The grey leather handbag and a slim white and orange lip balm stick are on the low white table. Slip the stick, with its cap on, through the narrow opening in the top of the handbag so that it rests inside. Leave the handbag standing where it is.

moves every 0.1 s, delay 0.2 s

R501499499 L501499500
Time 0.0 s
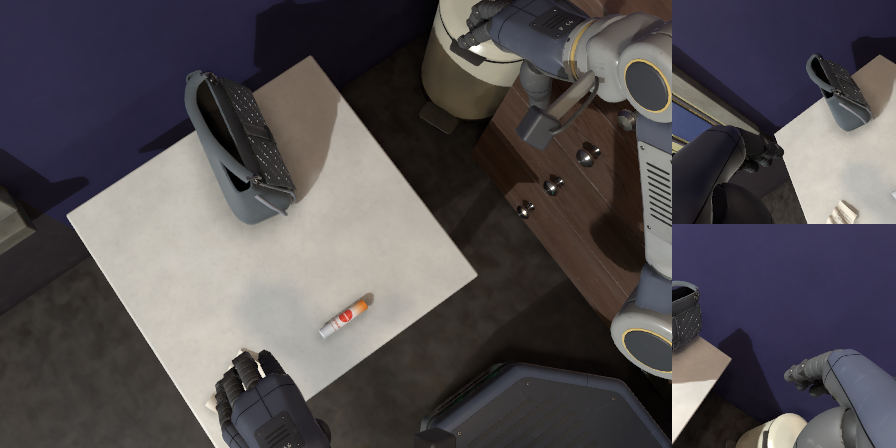C578 R547673325500600500442500581096t515488623i521606624m504606625r487607622l472604602e588679261 L491682240500600500558500418096t515512623i521394624m504394625r487393622l472396602e528698193

hold
Li501500500r500511501l500502501
R501500500 Li502500500m501500500r500542494l502524507
Li502500500m502500500r502563467l506554496
Lr503550448l507561468
Ll505538455
Ll501511465
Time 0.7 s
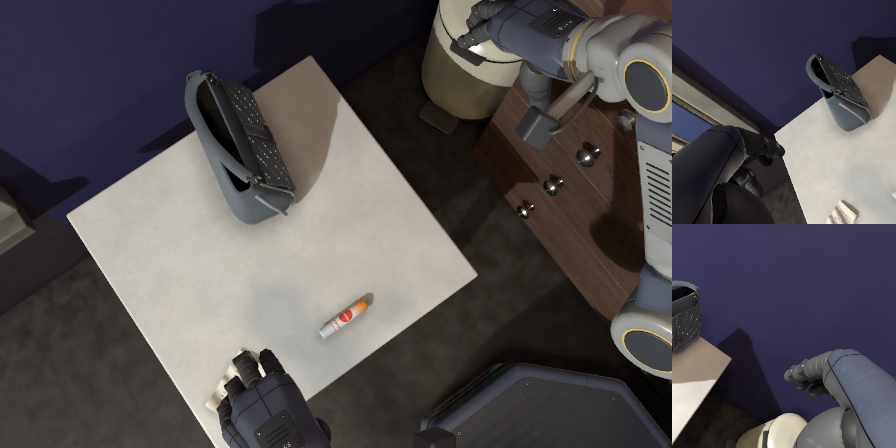C578 R547673325500600500442500581096t515488623i521606624m504606625r487607622l472604602e588679261 L491682240500600500558500418096t515512623i523395624m505394625r488438613l474424609e528698193

Ll500500486
L501500499r500500498l501500496
R501500499 L501501499r500499496l501499497
R501503499e500504500 L501503499l500499497e500504500
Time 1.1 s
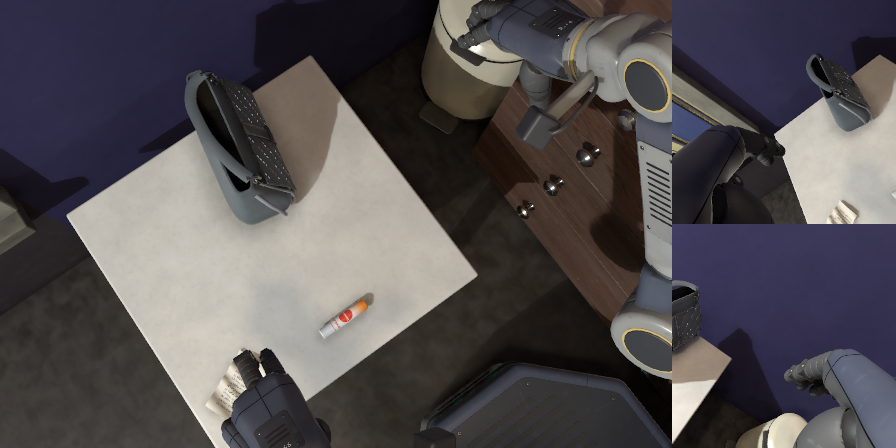C578 R547673325500600500442500582096t515488623i521606624m504606625r487607622l472604602e588680261 L491682240500600500558500418096t515512623i523394624m506394625r490461570l478462563e528698193

R501508500e500508501 L501507499r500500498l500499498e499508501
R501512500e500512501 L501512500r500500499e499513501
R501515500e499516501 L501515500e499516501
R501518499e500519500 L501519500e500519500
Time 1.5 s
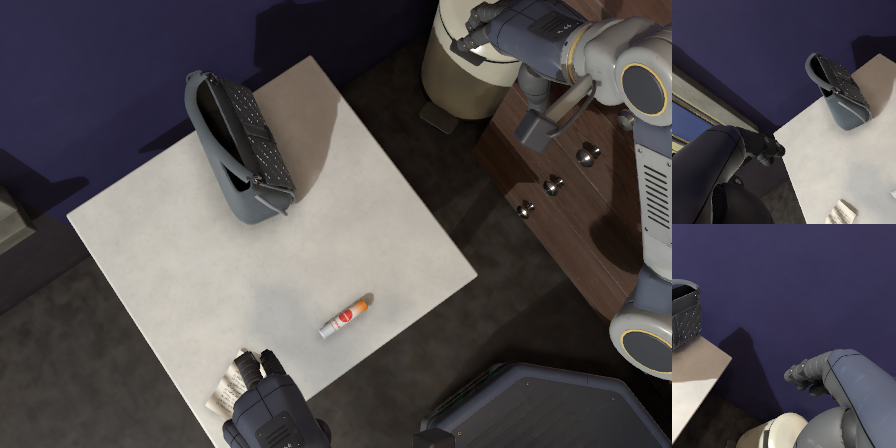C578 R547676325500600500442500582096t515488623i521606624m504606625r487607622l472604602e588683261 L491685240500600500558500418096t515512623i523394624m506394625r490460567l479461560e528702192

R501522499e501521499 L501522499e502521498
R501525499e502523498 L501525499e505523496
R501522500e501522499 L501522500e503521498
R501518500e500519501 L501519500e500519500
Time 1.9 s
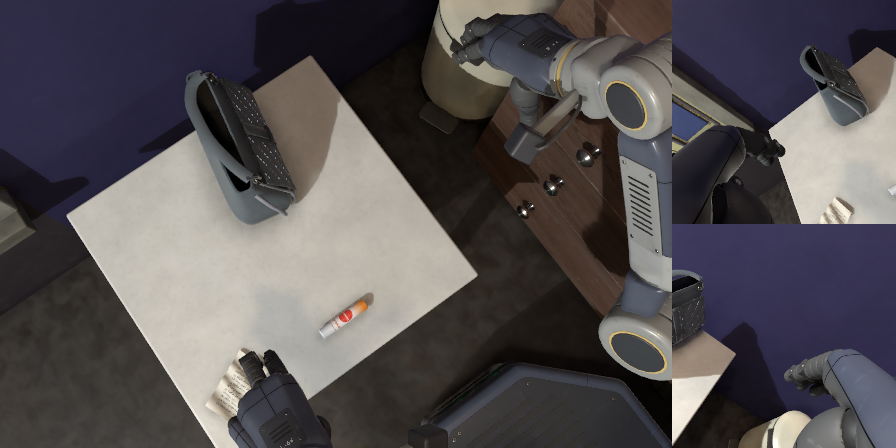C578 R547685325500600500442500582096t515488623i521606624m504606625r487607622l472604602e589693260 L491694240500600500558500418096t515512623i523394624m506394625r490460566l479461560e529711191

R501518500e500519501 L501518500e499519501
R501519499e500520500 L501519499e500520501
R501520499e500520500 L501519499e500520500
R501519500e500519500 L501518500e499519500
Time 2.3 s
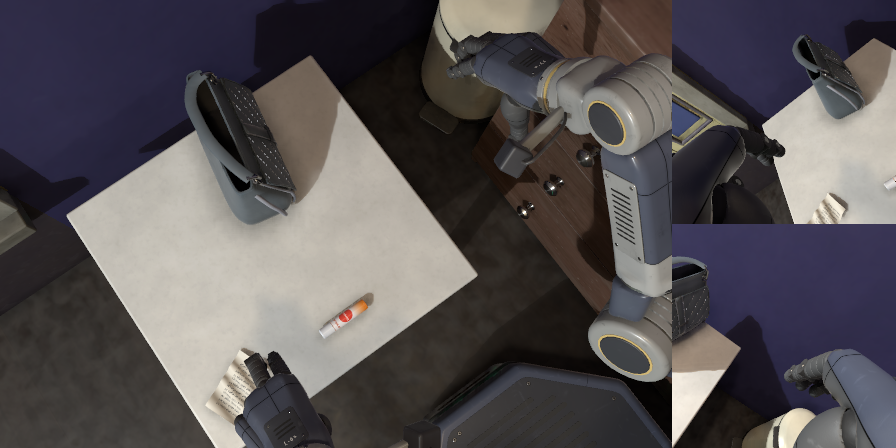C578 R547695325500600500442500582096t515488623i521606624m504606625r487607622l472604602e589701260 L491704240500600500558500418096t515512623i523394624m506394625r490460566l479461560e529720191

R501517500e499518501 L501517500e499519501
R501519500e500519501 L501519500e500520500
R501519500e500520500 L500519499e500520500
R501518499e500519500 L500519499e499519501
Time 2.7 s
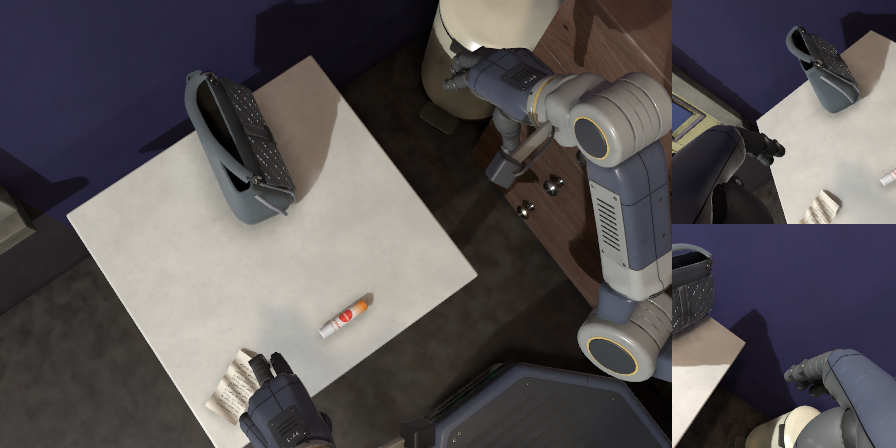C578 R547703325500600500442500582096t515488623i521606624m504606625r487607622l472604602e589710260 L492712240500600500558500418096t515512623i523394624m506394625r490460566l479461560e529729191

R501519499e500520500 L501520500e500520500
R501520500e500520500 L501519500e500520500
R501519500e500519501 L501518499e499519501
R501519499e500520500 L501519500e500520500
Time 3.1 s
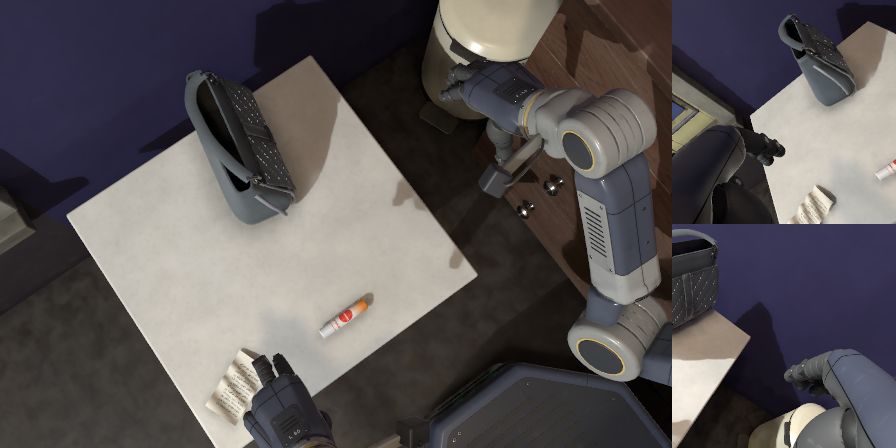C578 R547712325500600500442500582096t515488623i521606624m504606625r487607622l472604602e589719260 L491721240500600500558500418096t515512623i523394624m506394625r490460566l479461560e529738191

R501519499e500520500 L501519500e500520500
R500518500e499519501 L501518499e499519501
R500518500e500519501 L501518499e499520501
R501520500e500520500 L501519500e500520500
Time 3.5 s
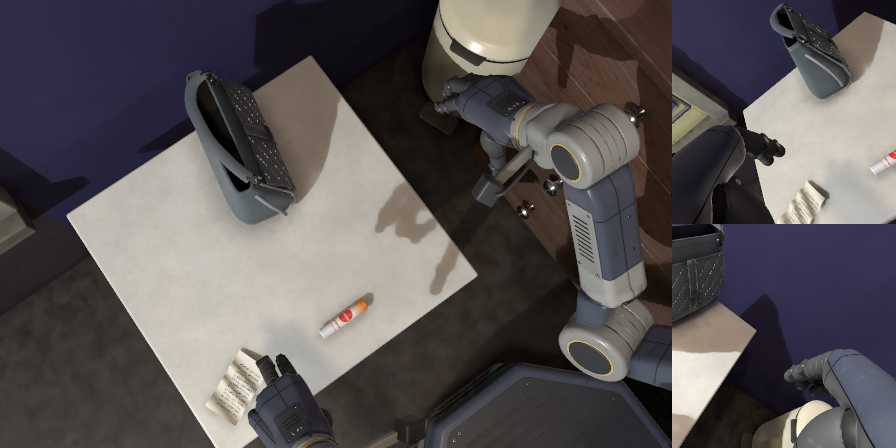C578 R547721325500600500442500582096t515488623i521606624m504606625r487607622l472604602e589728261 L491730240500600500558500418096t515512623i523394624m506394625r490460566l479461560e529747191

R501520499e500520500 L501520500e500520500
R501519499e500520500 L500519500e500520501
R501519500e500520500 L500519500e500520500
R501519500e500520500 L501519499e500520499
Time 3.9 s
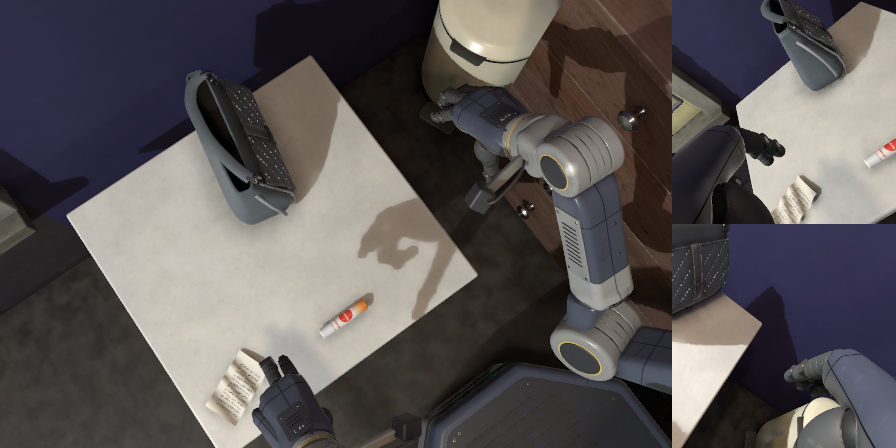C578 R547730325500600500442500582096t515488623i521606624m504606625r487607622l472604602e589737260 L492739240500600500558500418096t515512623i523394624m506394625r490460566l479461560e529756192

R501519499e500520501 L501519499e500520500
R501518499e500519501 L501519500e499520501
R501519500e500520500 L501519500e500520501
R501518500e499519500 L500518500e499519501
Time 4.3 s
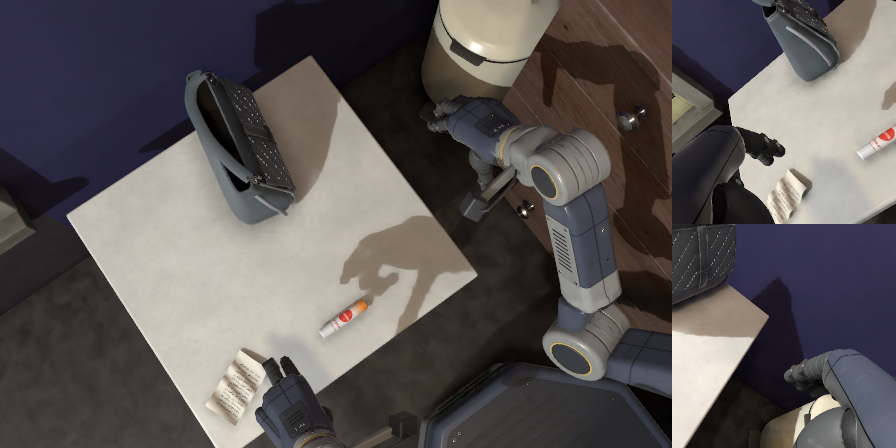C578 R547739325500600500442500582096t515488623i521606624m504606625r487607622l472604602e589746261 L492748240500600500558500418096t515512623i523394624m506394625r490460566l479461560e529765191

R500516500e498517501 L500515500e497518502
R500512500e498514502 L501511499e495515504
R501507499e499510502 L501507499e497510502
R501503499e500504501 L501504500e499505500
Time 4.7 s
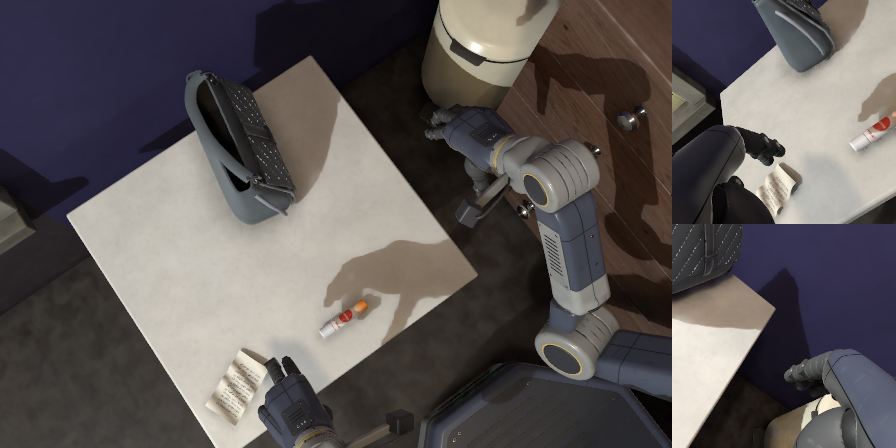C578 R547747325500600500442500582096t515488623i521606624m504606625r487607622l472604602e588753261 L491755240500600500558500418096t515512623i523394624m506394625r490460566l479461560e528772192

Le501501499
hold
hold
hold
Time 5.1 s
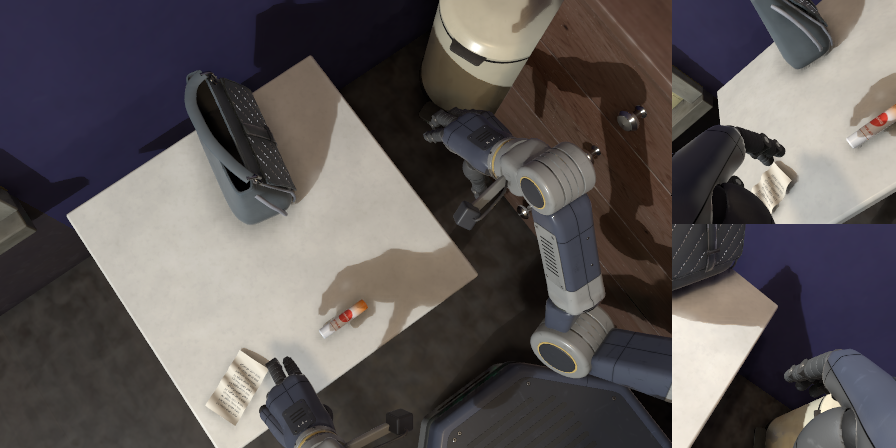C578 R547748325500600500442500582096t515488623i521606624m504606625r487607622l472604602e588754261 L492757240500600500558500418096t515512623i523394624m506394625r490460566l479461560e528773193

R501500500 L501501502t500498501i500503501m500502500
L502502505t500490501i500513501m500510500
L504503508t500489501i500514501m500512500
L504503509t500486501i501511500m500512500
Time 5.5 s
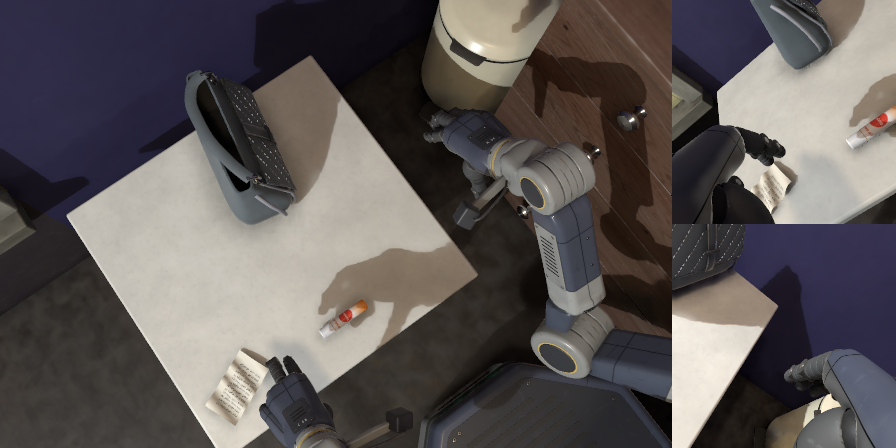C578 R547748325500600500442500582096t515488623i521606624m504606625r487607622l472604602e588754261 L492758241500600500558500418095t515509624i523400626m506397625r490460566l479461560e528773193

L504504509t500488500i501510500m500512500
L504504510t500488500i500511500m500512500
L504504512t500488500i500511500m500512500
L504505513t500489500i500511500m500512500
